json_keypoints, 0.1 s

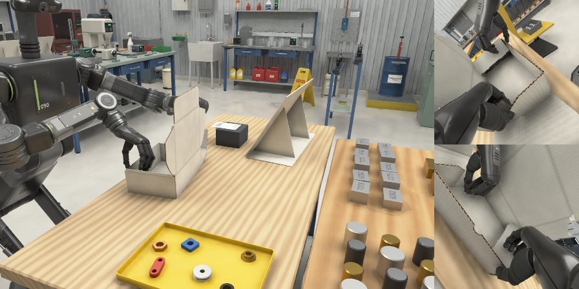R 503 -92 75, 13 -30 -94, 96 29 4, 41, tips 15 16 125, 21 74 125, 4 71 123, -13 66 119, -28 71 109. L 562 114 17, 1 -1 -100, -12 99 -1, 0, tips 18 -40 123, 22 -53 125, 4 -50 123, -12 -50 119, -27 -49 109. Base. Camera 1115 -910 538, -36 86 -36, 92 38 1
{"right": {"points": [486.9, -55.3, 188.1, 473.5, -100.5, 73.6, 531.9, -82.8, 76.1], "thumb": [14.9, 16.4, 124.6], "index": [20.8, 73.7, 125.0], "middle": [3.8, 71.4, 122.8], "ring": [-12.8, 65.7, 118.8], "little": [-27.6, 70.9, 109.3]}, "left": {"points": [560.7, 115.6, 136.8, 560.6, 123.9, 16.7, 562.9, 104.1, 17.0], "thumb": [18.5, -40.5, 123.0], "index": [21.5, -52.9, 124.8], "middle": [3.6, -50.0, 123.5], "ring": [-11.7, -50.3, 119.5], "little": [-26.9, -49.2, 108.9]}, "base": [0.0, 0.0, 0.000]}

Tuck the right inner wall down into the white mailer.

{"right": {"points": [487.5, -55.6, 178.0, 465.6, -110.8, 67.3, 534.7, -82.9, 64.8], "thumb": [14.9, 9.4, 124.6], "index": [20.8, 83.7, 126.0], "middle": [3.8, 83.4, 125.8], "ring": [-11.8, 73.7, 120.8], "little": [-27.6, 82.9, 110.3]}, "left": {"points": [560.7, 114.7, 119.7, 559.6, 125.1, -0.2, 561.9, 104.7, -0.3], "thumb": [19.1, -68.4, 109.0], "index": [19.6, -36.8, 117.7], "middle": [4.3, -44.8, 120.4], "ring": [-12.4, -50.5, 119.7], "little": [-27.0, -49.2, 108.9]}}
